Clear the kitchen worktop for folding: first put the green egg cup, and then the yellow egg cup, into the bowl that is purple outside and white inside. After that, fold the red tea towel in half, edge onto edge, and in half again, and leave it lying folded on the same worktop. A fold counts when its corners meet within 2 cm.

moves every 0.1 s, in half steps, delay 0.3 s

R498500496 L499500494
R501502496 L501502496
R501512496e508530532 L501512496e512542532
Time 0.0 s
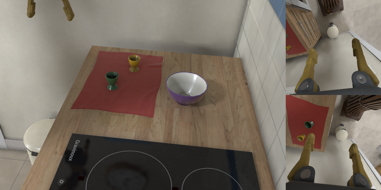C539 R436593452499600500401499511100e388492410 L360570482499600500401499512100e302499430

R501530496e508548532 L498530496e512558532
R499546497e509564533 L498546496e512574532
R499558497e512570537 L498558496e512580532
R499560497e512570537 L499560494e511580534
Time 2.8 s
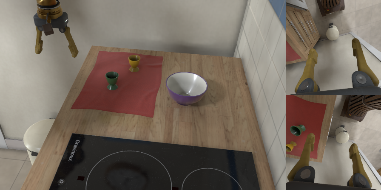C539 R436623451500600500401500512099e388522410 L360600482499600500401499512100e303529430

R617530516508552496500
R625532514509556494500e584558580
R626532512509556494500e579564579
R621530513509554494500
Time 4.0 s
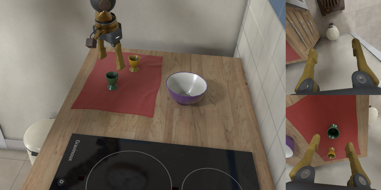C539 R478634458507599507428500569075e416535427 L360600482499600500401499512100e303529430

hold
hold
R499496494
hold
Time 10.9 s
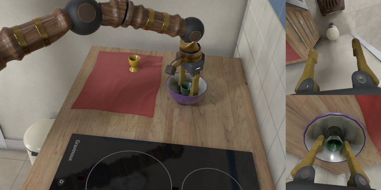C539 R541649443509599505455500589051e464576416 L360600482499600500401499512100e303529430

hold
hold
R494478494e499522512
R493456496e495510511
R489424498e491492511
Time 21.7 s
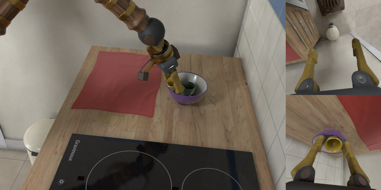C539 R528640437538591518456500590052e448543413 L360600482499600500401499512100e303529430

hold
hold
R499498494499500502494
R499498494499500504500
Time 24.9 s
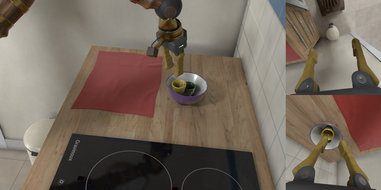C539 R527629442516598510441501581031e448548418 L360600482499600500401499512100e303529430

R467512557486428510500
R467520550488430511500
R471538543490446508500
R476560532494464506500
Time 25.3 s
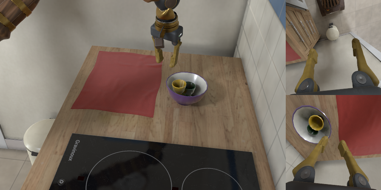C539 R521629453507600506413503549031e449552421 L360600482499600500401499512100e302529430

R485580519
R491590506500492500500
R497580498
R496562495e509566526
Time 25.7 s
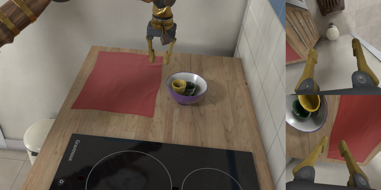C539 R517635462500600500401500516031e451560425 L360600482499600500401499512100e302529430

R496534495e504554522
R496514495
R496502495
hold
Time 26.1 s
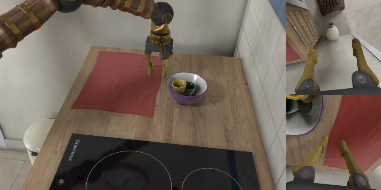C539 R516650464500600500401500513031e453567427 L360600482499600500401499512100e302529430

hold
R496500495
R496504495
R496508495
R499510494
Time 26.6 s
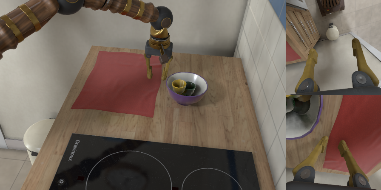C539 R516652464500600500401500513031e453568428 L360600482499600500401499512100e303529430

R499510494
R499510494
R498510496
R496510495
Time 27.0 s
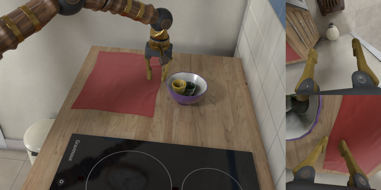C539 R516654464500600500401500513031e453569428 L360600482499600500401499512100e303529430

R496512495
R496512495
R496510495
R496510495
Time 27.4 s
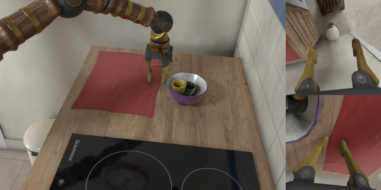C539 R517656464500600500401500513031e454571429 L360600482499600500401499512100e303529430

R497508493
R496498495 L498500496
hold
hold
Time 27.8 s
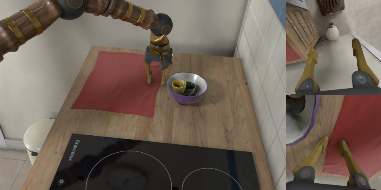C539 R516658464500600500401500513031e454572429 L360600482499600500401499512100e303529430

hold
hold
hold
R497500493
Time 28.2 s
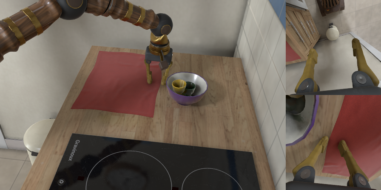C539 R516658464500600500401500513031e454572429 L360600482499600500401499512100e302529430

hold
R493502493
R487502494500500500491
R483502496
R481504497500500500483
R483502496
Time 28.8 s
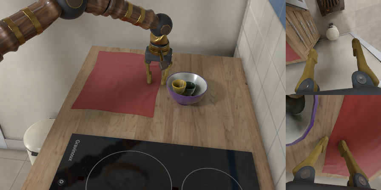C539 R516658464500600500401500513031e454572429 L360600482499600500401499512100e302529430

R485502497501500498497
R491502496501500498494
R493500496500500500505
R496500495500500500505
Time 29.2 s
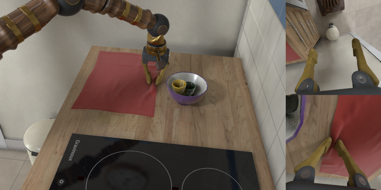C539 R514658464500600500401500513011e452570429 L360600482499600500401499512100e302529430

R496500495500500500494
R496502495500500500494
hold
hold
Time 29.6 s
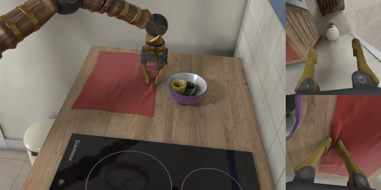C539 R513658464500600500401500513009e452569430 L360600482499600500401499512100e302529430

hold
hold
hold
hold
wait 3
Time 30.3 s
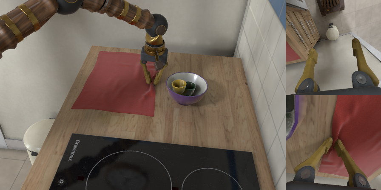C539 R513658464500600500401500513007e452569430 L360600482499600500401499512100e302529430

hold
hold
hold
hold
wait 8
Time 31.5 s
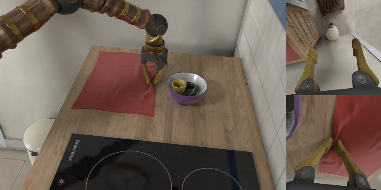C539 R513658464500600500401500513007e452569430 L360600482499600500401499512100e302529430

hold
hold
hold
hold
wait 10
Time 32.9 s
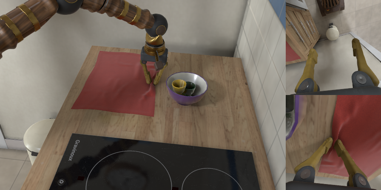C539 R513658464500600500401500513007e452569430 L360600482499600500401499512100e302529430

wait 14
R498498496
R498492496
R495480497
R488462497501500498500
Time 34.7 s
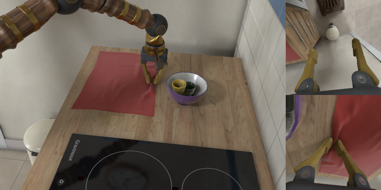C539 R513658464500600500401500513007e452569430 L360600482499600500401499512100e302529430

R474442499501500496500
R458428501
R437424504499500494500
R421430507498500492500
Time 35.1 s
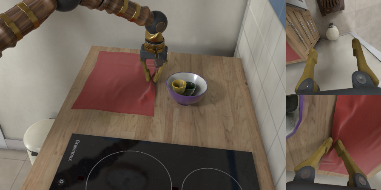C539 R512655464500600500401500513007e451567429 L360600482499600500401499512100e302529430

R406444507498500489500e403452537
R397460510498500489500
R392480510498500489500
R392496510498500489500
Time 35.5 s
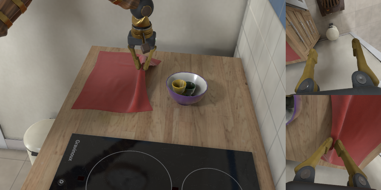C539 R501643466505600500401504513007e441553430 L360600482499600500401499512100e302529430

R399512507498500489500
R411524508498500492500
R429532506499502494500
R445536504499500494500
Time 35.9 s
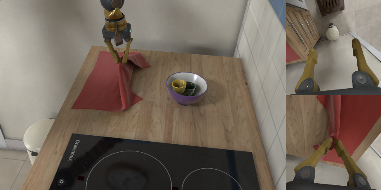C539 R483640468512599499402512513007e423543433 L360600482499600500401499512100e302529430

R458540501
R468544501499500497500
R477544499e489550541
R486540500e493550539
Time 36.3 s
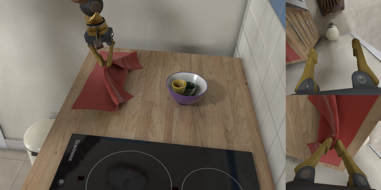C539 R471645470516599498402516513007e411542435 L360600482499600500401499512100e302529430

R491526499e498542532
hold
hold
hold
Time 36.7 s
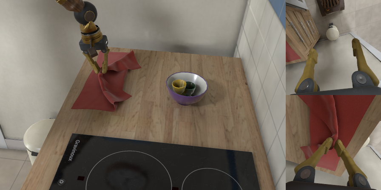C539 R467653470517599498402517513007e409546439 L360600482499600500401499512100e302529430

R501498496
hold
hold
hold
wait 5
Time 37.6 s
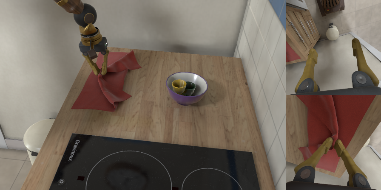C539 R467654470517599498402517513007e409546439 L360600482499600500401499512100e302529430

hold
hold
hold
hold
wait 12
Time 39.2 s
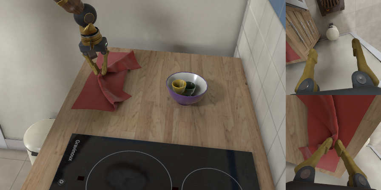C539 R467654470517599498402517513007e409546439 L360600482499600500401499512100e302529430

hold
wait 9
R501498496501500498512
hold
hold
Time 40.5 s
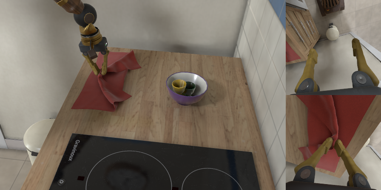C539 R467654470517599498402517513007e409546439 L360600482499600500401499512100e302529430

R499498497500500500500
R497490498
R489476498
R497462505502504501512
R521458516502514504500
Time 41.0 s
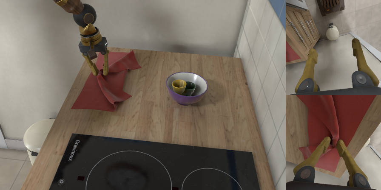C539 R467654470518598498402518513019e409546439 L360600482499600500401499512100e302529430

R555464532504524508500
R587472546507532512500
R607478552508538513500
R616480556510540514500
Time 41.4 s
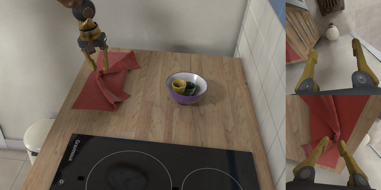C539 R466649472517599498403517516031e407544438 L359600482499600500401499512100e302529430

R613486551510540514500
R601496546508538513500
R585508535508534510500
R556524521506522506500
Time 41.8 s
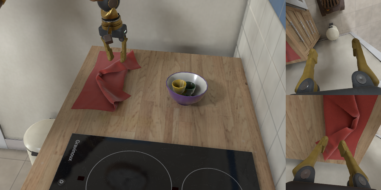C539 R486644483508600500408507539031e427557441 L360600482500600500401500512100e302529430

R529534507
R508528498
hold
hold
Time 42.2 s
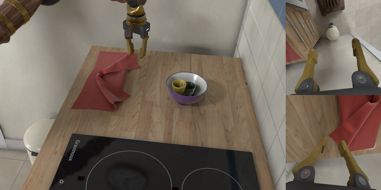C539 R499646489502600501416501554031e439569440 L360600482499600500401499512100e302529430

hold
hold
hold
R494500494
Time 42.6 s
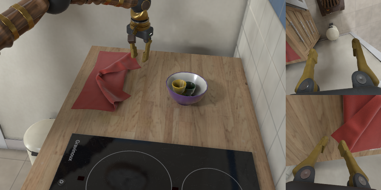C539 R501649490502600502417500555031e441573440 L360600482499600500401499512100e302529430

R494510494
R494524494
R494532491503502499500
R494534491
R494530491
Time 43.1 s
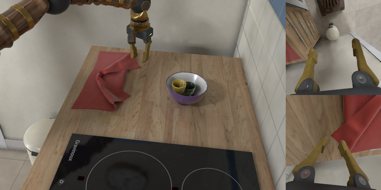C539 R501650490502600502417500555031e441573440 L360600482499600500401499512100e302529430

R496526492
hold
R496506492
hold
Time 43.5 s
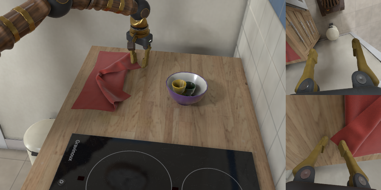C539 R501656490502600503417500556031e442576441 L360600482499600500401499512100e302529430

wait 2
R494502491498500499500
R494504491
R490506493
R485506497500500500491
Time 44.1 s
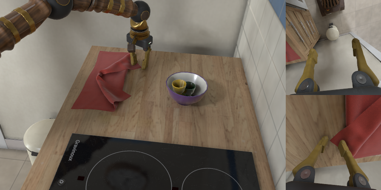C539 R501658490502600503417500556031e442577441 L360600482499600500401499512100e302529430

R481506499
R480506501500500500482
R484506499
R485504497
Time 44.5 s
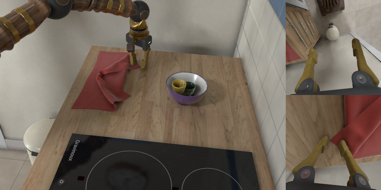C539 R499658491502600503417500556023e441577441 L360600482499600500401499512100e302529430

hold
hold
hold
R496504492500500500494
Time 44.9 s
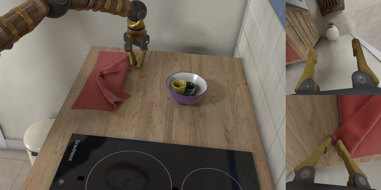C539 R498658492502600503417500556012e440577442 L360600482499600500401499512100e302529430

R496504492500500500494
R496504492
R497502491500500500495
hold
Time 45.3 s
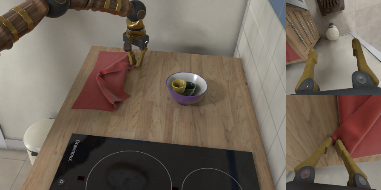C539 R497658492502600503417500556002e440577442 L360600482499600500401499512100e302529430

hold
hold
R497498491
R496494492
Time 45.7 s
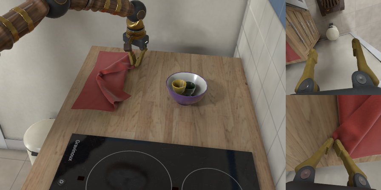C539 R497658492502600503417500556002e440577442 L360600482499600500401499512100e302529430

R493482493
R488464497
R475442505e488512511
R463428516
R442430529501500498500
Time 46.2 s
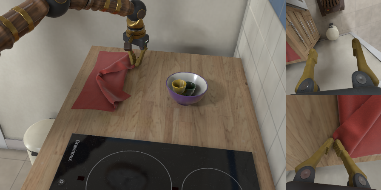C539 R497657492502600503417500556002e440576442 L360600482499600500401499512100e302529430

R428438539
R416456547503500499500
R409478550
R412502549504500501500
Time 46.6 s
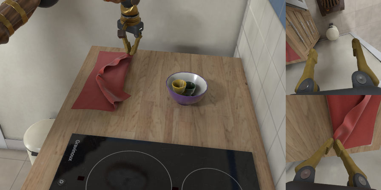C539 R491646496503600503417500556002e434570443 L360600482499600500401499512100e302529430

R420522545
R435532536
R450538524
R464542514
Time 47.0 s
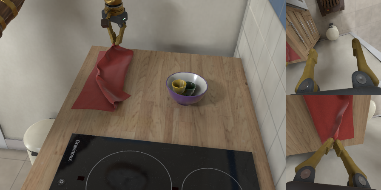C539 R476643506503600505417500556002e425566446 L360600482499600500401499512100e302529430

R472544510503500499500
R481544504
R486540500
R492526494
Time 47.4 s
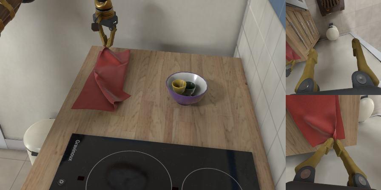C539 R468650511503600505417500556002e420570449 L360600482499600500401499512100e302529430

R494512494
hold
hold
hold
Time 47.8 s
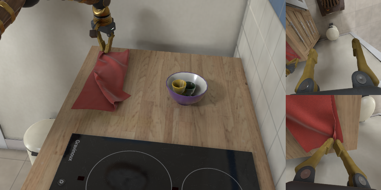C539 R467657513503600506417499556002e419573451 L360600482499600500401499512100e302529430

hold
hold
hold
hold
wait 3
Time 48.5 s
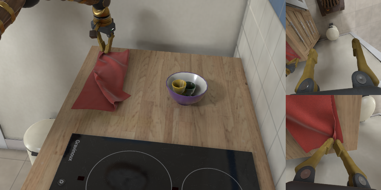C539 R466657513503600506417499556002e419574451 L360600482499600500401499512100e302529430

hold
hold
hold
hold
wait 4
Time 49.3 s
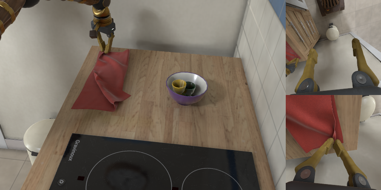C539 R466657513503600506417499556002e419574451 L360600482499600500401499512100e302529430

hold
R497498491502500501522
hold
hold
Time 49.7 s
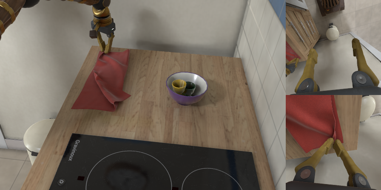C539 R466657513503600506417499556002e419574451 L360600482499600500401499512100e302529430

R497496493
hold
hold
hold
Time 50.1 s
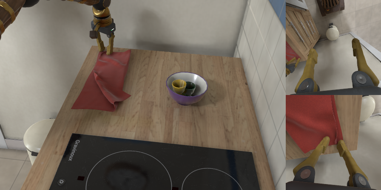C539 R466657512503600506417499556024e419573450 L360600482499600500401499512100e302529430

R494496494
R491494496
R484494502
R479496506
R474498507
R471498507
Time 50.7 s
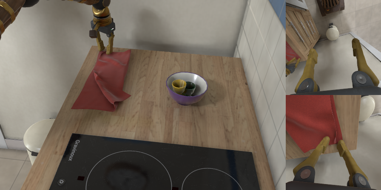C539 R466656513503600506417499556024e419573451 L360600482499600500401499512100e302529430

R470498509
R470498509500500500500
R472498510
R475498505
